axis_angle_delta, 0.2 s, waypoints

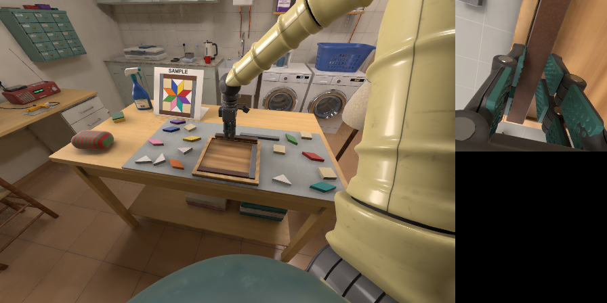R 696 -275 935, 0 0 -100, -84 55 0, 23. Base. Head -22 41. Camera 128 -32 1361, 70 -28 -66, -38 -93 0

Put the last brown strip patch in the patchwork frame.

position: 0.0 0.1 -0.1; rotation: 0.87 -0.49 -0.09 0.1; gripper: 1.8
base: 0.0 0.0 0.0
